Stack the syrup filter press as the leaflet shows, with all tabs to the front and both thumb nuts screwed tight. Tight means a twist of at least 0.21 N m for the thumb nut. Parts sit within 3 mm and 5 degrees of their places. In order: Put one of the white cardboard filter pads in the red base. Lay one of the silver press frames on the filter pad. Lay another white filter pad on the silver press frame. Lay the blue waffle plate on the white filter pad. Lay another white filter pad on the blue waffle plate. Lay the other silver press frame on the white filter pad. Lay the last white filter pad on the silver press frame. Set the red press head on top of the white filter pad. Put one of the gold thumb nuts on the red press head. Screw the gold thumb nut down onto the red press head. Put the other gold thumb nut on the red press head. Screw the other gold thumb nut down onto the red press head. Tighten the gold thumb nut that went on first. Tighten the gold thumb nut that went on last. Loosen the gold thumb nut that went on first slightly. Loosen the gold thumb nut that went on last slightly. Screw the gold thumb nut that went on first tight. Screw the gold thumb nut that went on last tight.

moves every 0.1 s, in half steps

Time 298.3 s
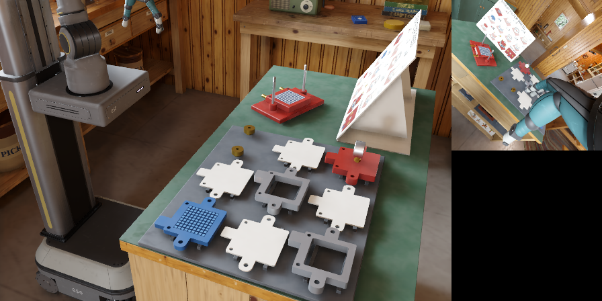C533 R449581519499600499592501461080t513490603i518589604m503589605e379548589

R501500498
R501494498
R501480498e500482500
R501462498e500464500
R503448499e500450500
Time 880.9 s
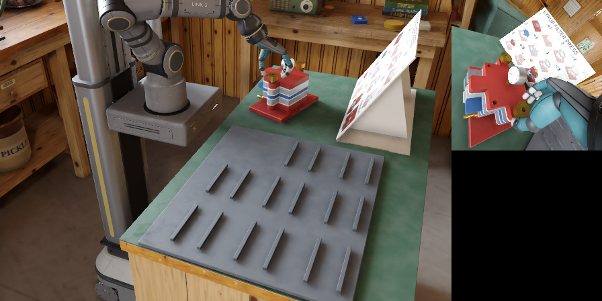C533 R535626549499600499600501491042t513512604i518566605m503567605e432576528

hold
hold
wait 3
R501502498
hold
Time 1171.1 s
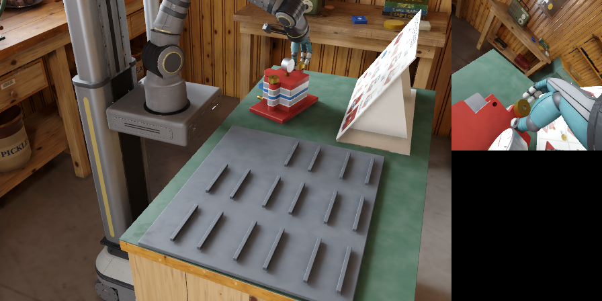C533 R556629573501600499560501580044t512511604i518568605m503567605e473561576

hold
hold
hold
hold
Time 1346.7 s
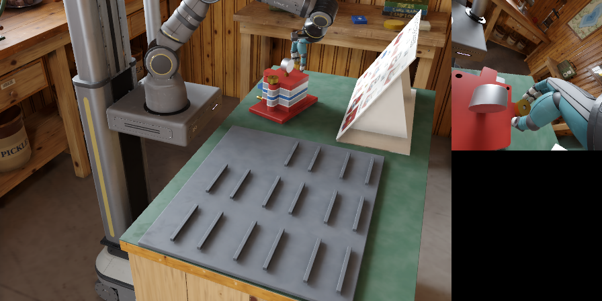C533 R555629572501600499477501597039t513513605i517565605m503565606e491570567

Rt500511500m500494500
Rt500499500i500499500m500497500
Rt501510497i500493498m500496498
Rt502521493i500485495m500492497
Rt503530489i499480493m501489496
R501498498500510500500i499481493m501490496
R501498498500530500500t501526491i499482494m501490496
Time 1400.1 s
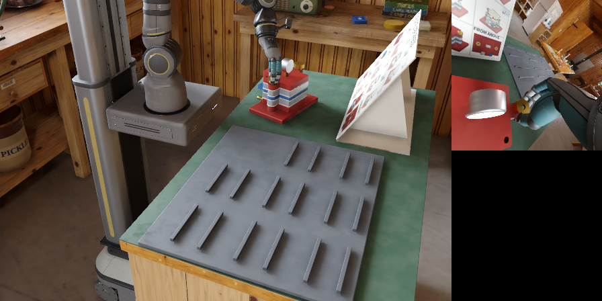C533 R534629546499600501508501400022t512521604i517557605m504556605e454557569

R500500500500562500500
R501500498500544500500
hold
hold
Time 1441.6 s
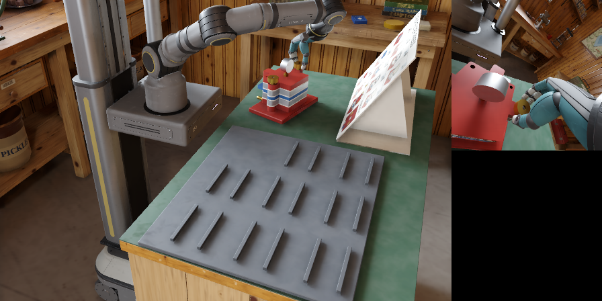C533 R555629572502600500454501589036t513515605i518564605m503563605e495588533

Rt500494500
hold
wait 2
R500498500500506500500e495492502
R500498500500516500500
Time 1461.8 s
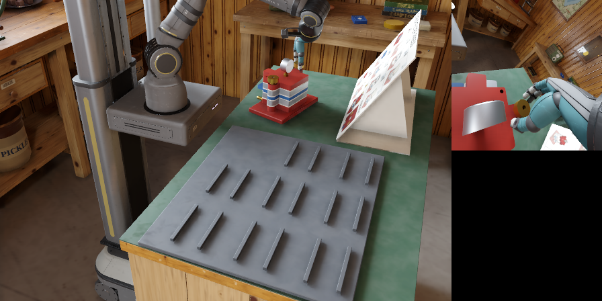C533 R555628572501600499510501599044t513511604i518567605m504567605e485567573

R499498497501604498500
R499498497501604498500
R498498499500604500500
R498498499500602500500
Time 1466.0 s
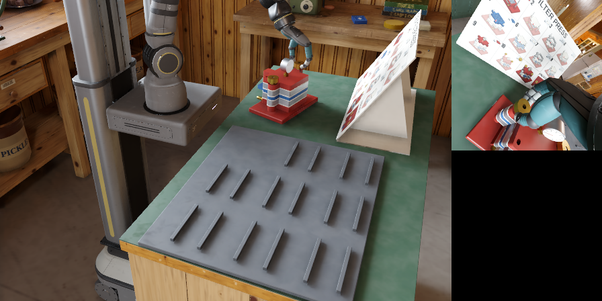C533 R556628572499600499577501436024t513522604i517559605m503558605e462558571

R499500497502430501500
R499500497502428501500
R499500497500428500500
R501498498500428500500
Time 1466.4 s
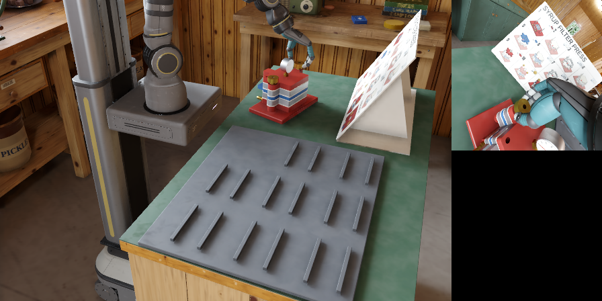C533 R556628572499600499596501473024t513522604i517559605m503558605e456557567

R501500498500428500500
R501500498500428500500
R499500497500428500500
R499500497500428500500t500516495m501495498
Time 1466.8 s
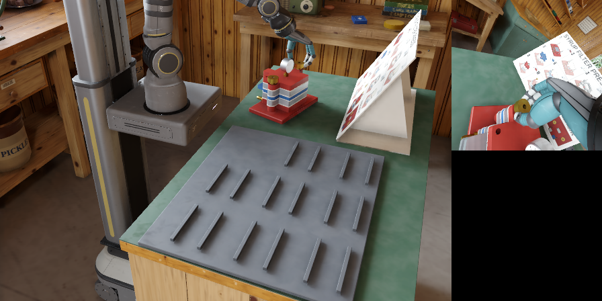C533 R556628572499600498599502515024t513522604i517559605m503558605e456557566

R501498498500428500500
R501498498501426498500
R501498498501426498500
R501498498501426498500
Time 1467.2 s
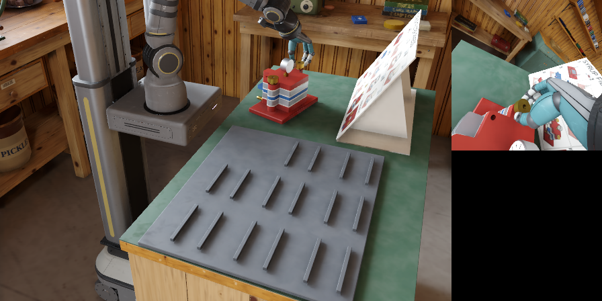C533 R556628572500600498584501555024t513522604i517559605m504558604e461558567

R501498498500428500500
R501498498500428500500e564518524
R500498500500428500500
R500500500500428500500
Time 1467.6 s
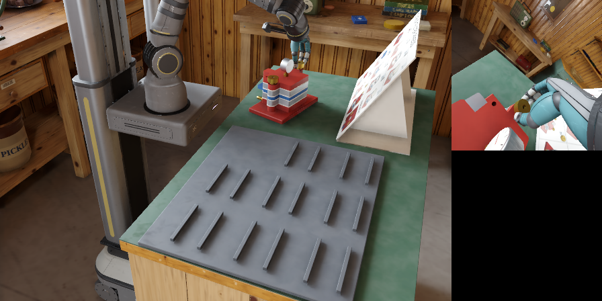C533 R555628572501600498558501582024t513522604i517558605m504558604e472560571

R501500498500428500500
R501500498502428501500
R501498498502428501500
R500498500500428500500
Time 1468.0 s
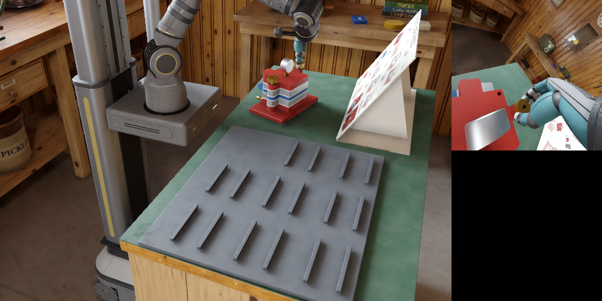C533 R555628572501600499513501599024t513522604i518558605m504558604e483565572

R500498500500428500500
R500498500500430500500
R500498500499434502500
R500498500499442502500
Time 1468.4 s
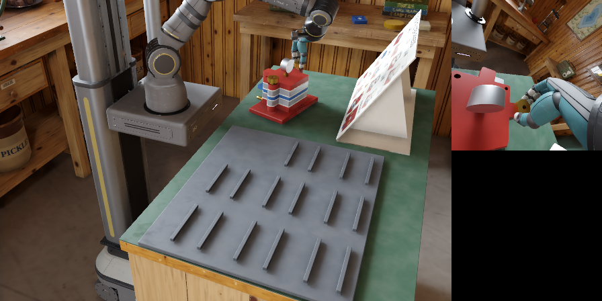C533 R555628572501600500473501596024t513521604i518558605m504558604e492571571

R500496500500454500500
R500496500500466500500e521518507
R500496500500480500500
hold
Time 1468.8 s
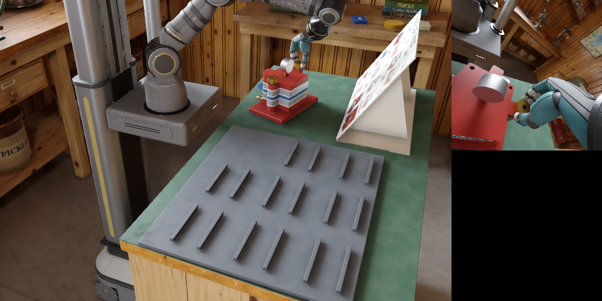C533 R555628572501600500455500589024t513521604i518558605m504558604e496575572

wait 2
Rt499513496i500492498m500497499
Rt500504499i500497500m500499500
Rt500499500i500501500m500501500
Rt500499500i500501500
R498498499t500499500i500502500m500502500
Rt500498500i500503500m500503500
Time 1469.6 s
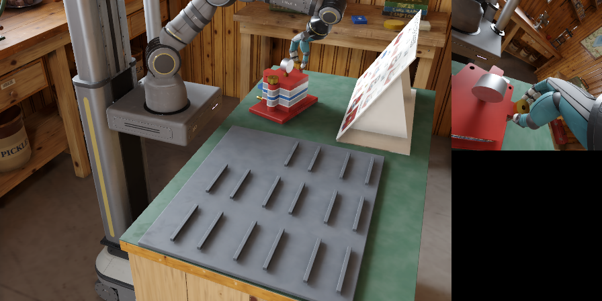C533 R555628572501600500455501589028t513519604i518560605m504559604e496575572

Rt500494500i500506500m500506500
Rt499491500i500506500m500507500
Rt499493500i500505500m500506501
Rt500497500
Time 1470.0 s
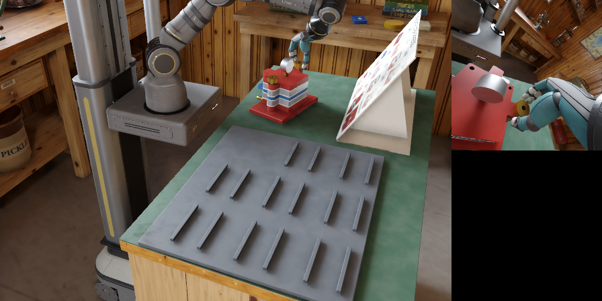C533 R555628572501600500455501589040t513513604i518565605m504565604e496575572

hold
Ri500501500
R501500498500502500500
R499500497500512500500
R499500497500526500500
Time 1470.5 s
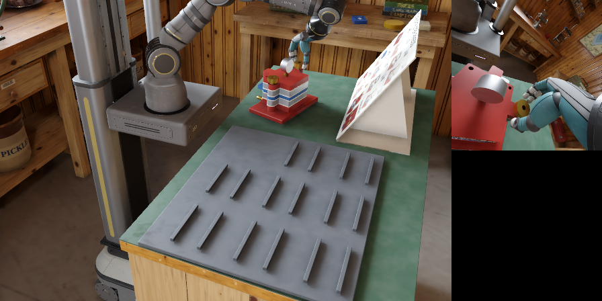C533 R555628572501600500458501591043t513511604i518567605m504567605e496574572

R498498499500546500500
R498500499500564500500
R499500497500582500500
R499500497500592500500
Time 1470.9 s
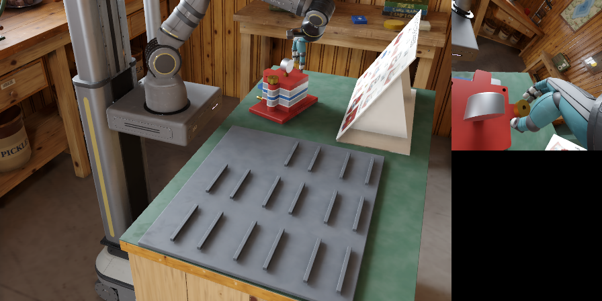C533 R555628572501600499488501599043t513511604i518567605m504567605e490569572

R499500497500600500500
R498498499500602500500
R498498499498604499500
R498498499498602499500
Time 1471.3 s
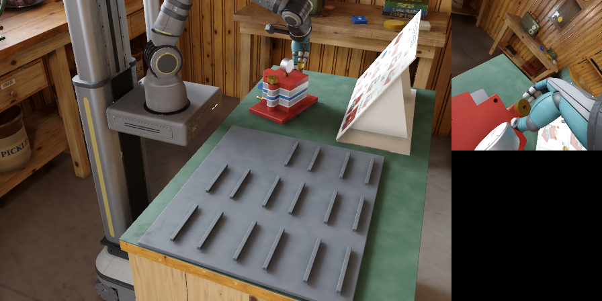C533 R555628572500600498554502584043t513511604i518567605m504567605e475562571

R500500500501602498500
R499500497501602498500
R501500498500602500500
R500498500498598499500
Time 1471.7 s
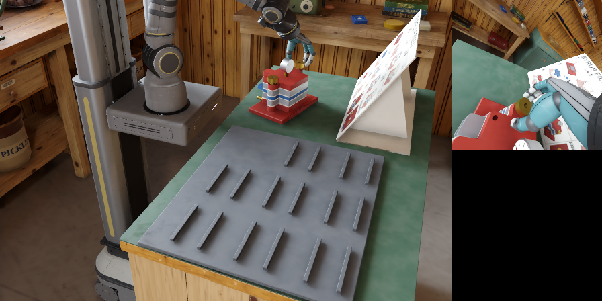C533 R555629572498600498592502539043t513511604i518567605m504567605e460558567

R502496501499594497500
R502496501499592497500
R504496500501592498500
R504498500501598498500
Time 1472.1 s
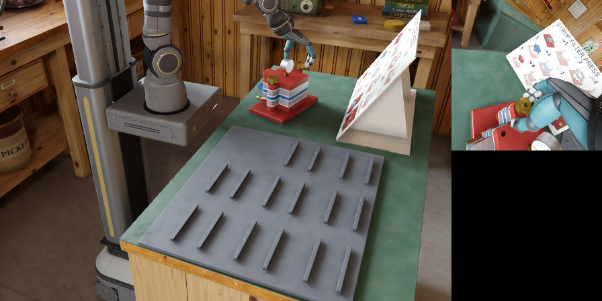C533 R555628573497600499599502485043t513511604i518567605m504567605e455557566

R505498498499602497500
R505498498499606497500
R505498498498606499500
R503498497498606499500
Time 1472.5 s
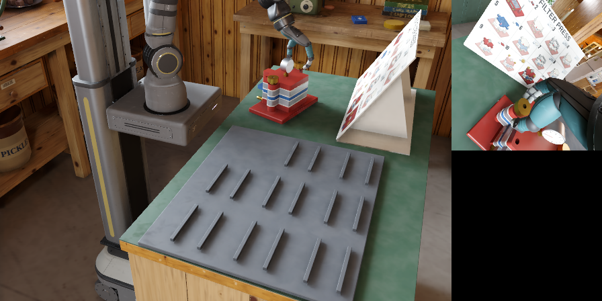C533 R556628572498600501578502437043t513511604i518567605m504567605e460558570

R502500496498600499500
R501500498498592499500
R501500498500576500500
R501500498499558502500
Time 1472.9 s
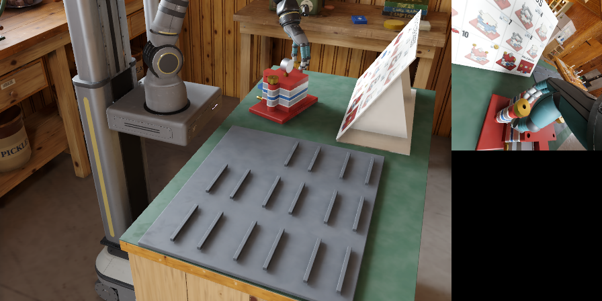C533 R556628572499600501528501404043t513511604i518567605m504567605e471561576

R501500498499538502500
R499498497500520500500
R499498497500508500500
hold
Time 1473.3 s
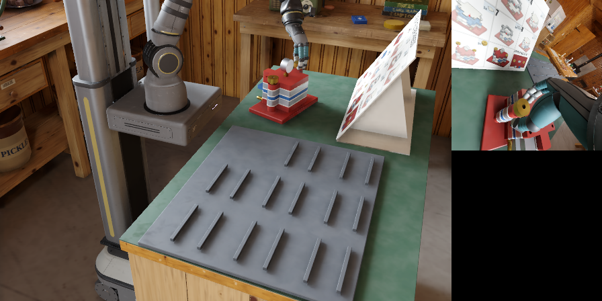C533 R556628572499600501516501401043t513511604i518567605m504567605e475562577

R501500498
hold
Rt500506500i500495500m500494500
Rt500511500i500489500m500489500
Rt500512500i500488500m500488500
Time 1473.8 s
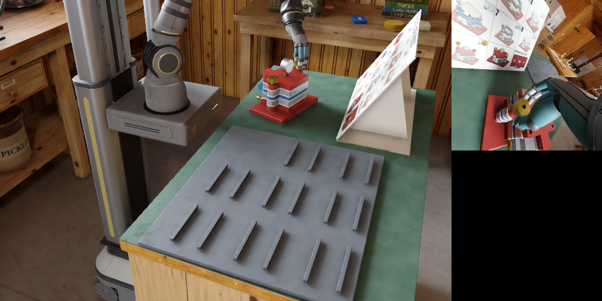C533 R556628572499600501516501401030t513517604i518561605m504560606e475562578

Rt500501500i500499500m500499500
Rt500505499i499497499m500499499
Rt501512497i499493498m500497498
Rt501517495i499489497m500494498
hold
R501498498500496500500t501516495i500487497m500493498
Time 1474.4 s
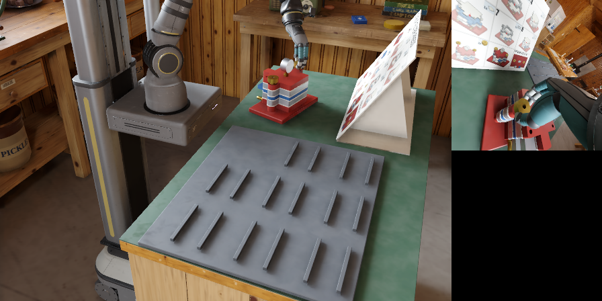C533 R556628572499600501516501401024t513522604i517559605m503558605e475562578

R501498498500488500500
R499498497500476500500
R499498497500462500500
R499498497500448500500
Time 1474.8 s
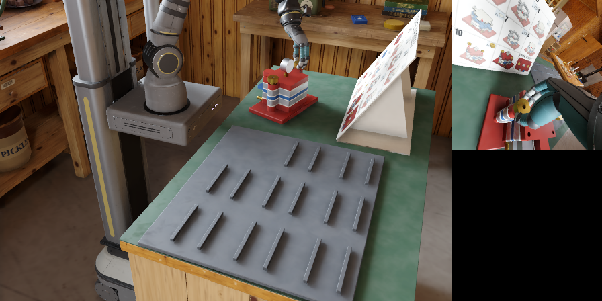C533 R556628572498600500527501404023t513522604i518558605m503557605e473561576

R499498497500438500500
R499498497502432501500
R499498497502430501500
R499496497500430500500
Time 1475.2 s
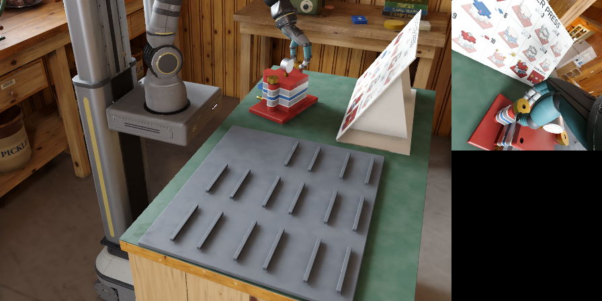C533 R556628572498600500561501421023t513522604i518558605m503557605e465559572

R499498497501428498500
R500498500501428498500
R500498500502428501500
R500498500500430500500
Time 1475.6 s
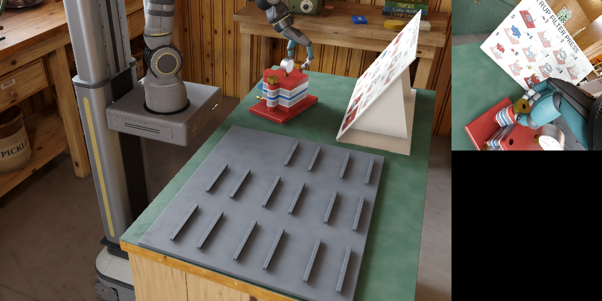C533 R556628572498600499591501458023t513522604i518559605m503557605e458557569

R500498500500430500500
R500498500500428500500
R500498500500428500500
R498498499500428500500
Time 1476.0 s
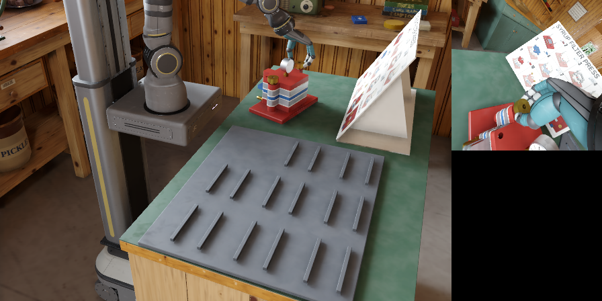C533 R556628572499600499600501494023t512522604i518559605m503557605e455557567

R498500499500428500500
R498500499500426500500
R498498499500426500500
R497498501500426500500
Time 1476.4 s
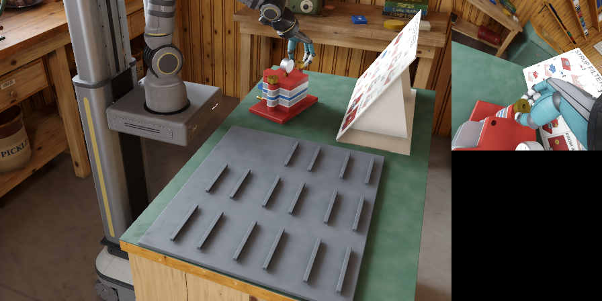C533 R556628572499600498591501540023t512522604i518559605m503557605e458558566

R499500502502428501500
R500500500502428501500
R498500499502426501500t503516495e562516523
R498498499500426500500
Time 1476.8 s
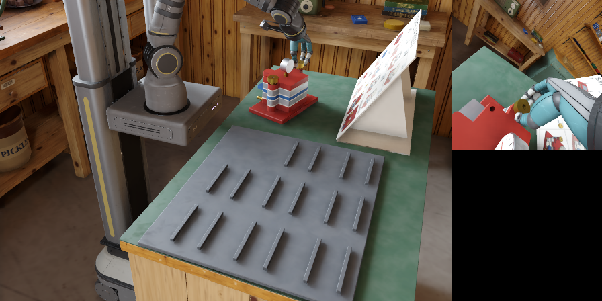C533 R556628572500600499566501575023t512522604i518558605m503557605e467559569

R498498499500426500500
R498498499500428500500
R496500498500428500500
R496500498500428500500
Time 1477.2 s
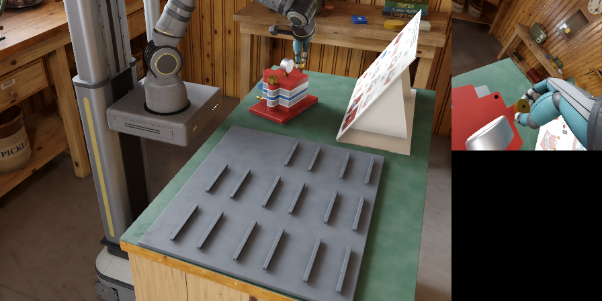C533 R555628572501600499529501596023t512522604i518558605m503557605e478563571

R498500499500428500500
R498500499499428502500
R498500499499430502500
R496500498499432502500
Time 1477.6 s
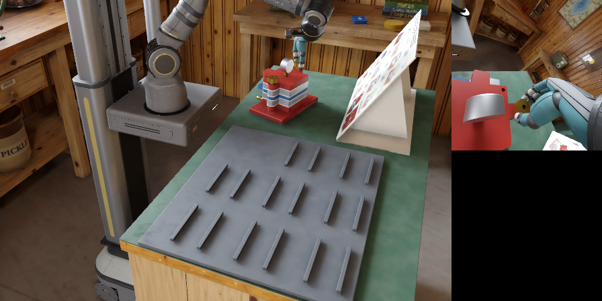C533 R555628572501600499487501599023t512521604i518558605m503556605e489569571

R496500498500438500500e544532504
R496500498500448500500t504517495m501496499
R498500499500460500500
R498500499499474502500
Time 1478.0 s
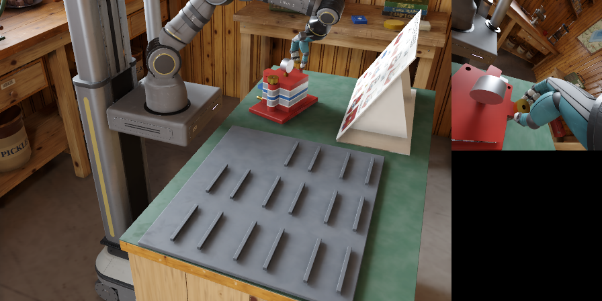C533 R555628572502600500458501591023t513521604i518558605m504556605e495574571

hold
hold
hold
R496500498498500499500t502514497i499491498m500497500
Rt501505499i500497499m500499500
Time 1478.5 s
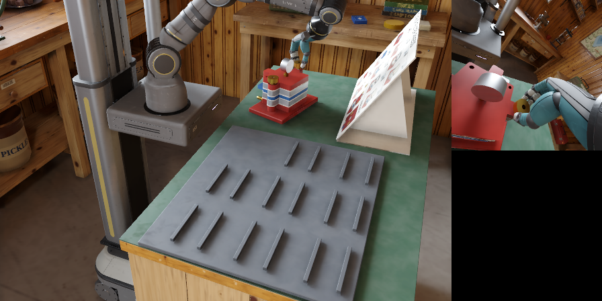C533 R555628572501600500455501589023t514521604i518558605m504556605e496575571

Rt500499500i500501500m500501500
Rt500499500i500502500m500502500
Rt500499500i500502500m500503500
Rt500499500i500503500m500503500
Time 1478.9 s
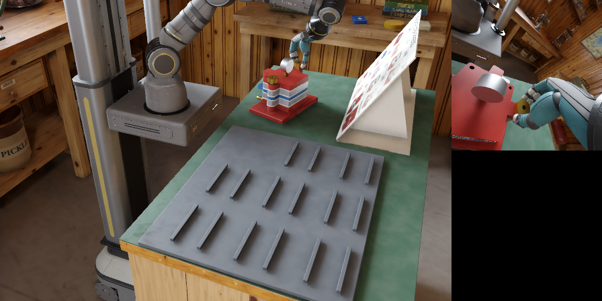C533 R555628572501600500454501589028t513518604i518559605m503558605e496575572

Rt500495500i500506500m500507500
Rt500491500i500507500m500509500
Rt500493500i500506500m500507500
Rt500496500
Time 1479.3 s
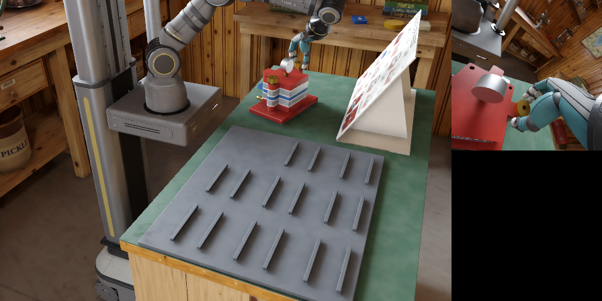C533 R555628572501600499455501589043t513511604i518567605m503567605e496575572

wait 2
R499498497500502500500
R499498497500512500500
R499500497500526500500
R499500497500546500500
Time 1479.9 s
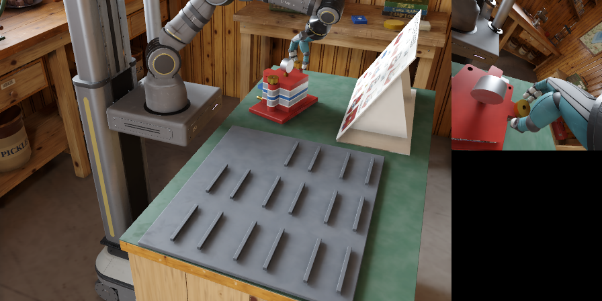C533 R555628572501600499460501592044t513511604i518567605m503567605e495574571

R499498497501564498500
R499498497501582498500
R500498500501594498500
R500498500502600501500
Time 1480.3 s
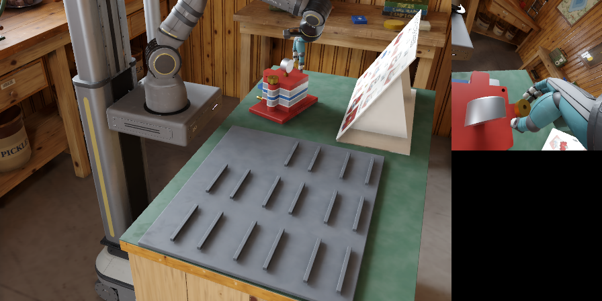C533 R555628572501600498503502600044t513511604i518567605m503567605e486567571

R498498499502602501500
R498498499500602500500
R498498499500602500500
R498498499500604500500
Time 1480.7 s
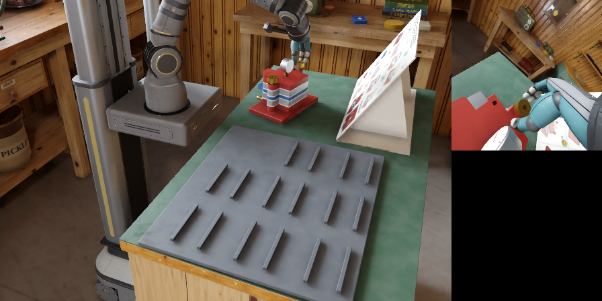C533 R555628573500600498554502584044t513511604i518567605m503567605e471560570

R499498497500604500500
R501498498498600499500
R503496499499596497500
R502496501499594497500
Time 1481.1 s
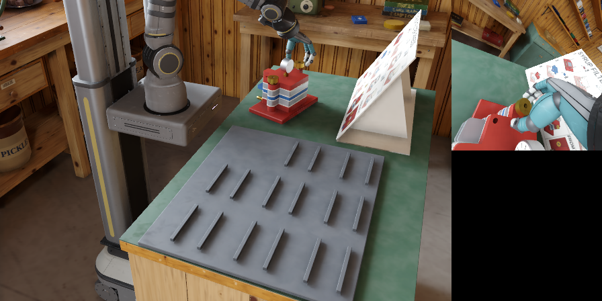C533 R555628572498600498595503532044t513511604i518567605m503567605e458558566

R502496501499592497500
R504498502501594498500
R504500500501598498500
R505498498499602497500
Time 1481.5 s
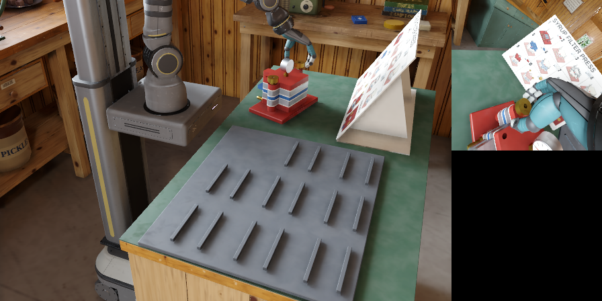C533 R556628573498600500597502478044t513511604i518567605m503567605e455558567

R505498498498604499500
R504498495498606499500
R503500497498606499500
R502500496498600499500
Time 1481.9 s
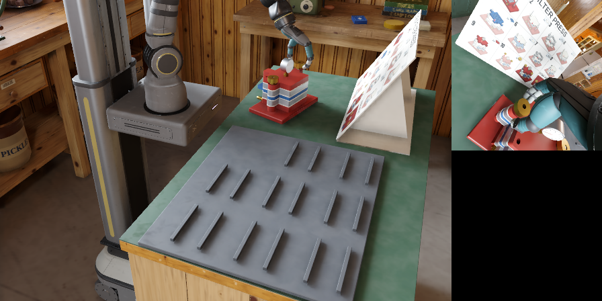C533 R556628572498600501567502426044t513511604i518567605m503567605e463559571

R501500498498592499500e563518541
R499500497500576500500
R499500497500560500500
R499500497500538500500
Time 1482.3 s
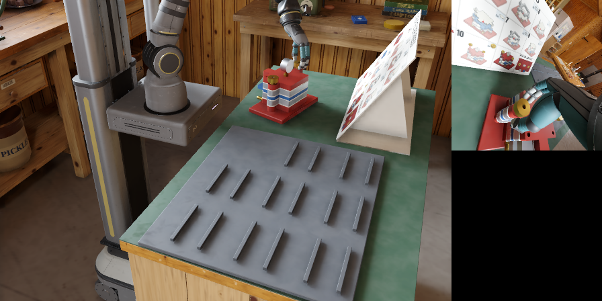C533 R556628572499600501524501403044t513511604i518567605m503567605e473561577

R501500498500520500500
hold
hold
hold
Rt500507500i500495500m500494500
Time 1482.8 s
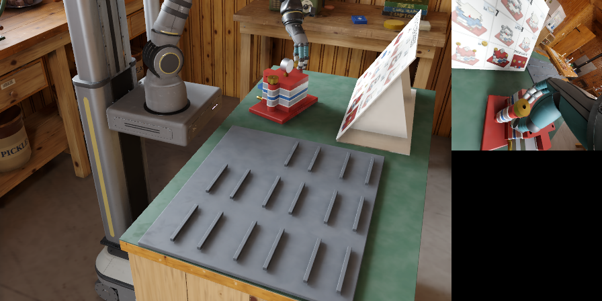C533 R556628572499600501516501401044t513511604i518567605m503567605e475562578

Rt500512500i500489500m500489500
Rt500513500i500488500m500488500
Rt500501500i500499500m500499500
Rt500505499i500497499m500500499
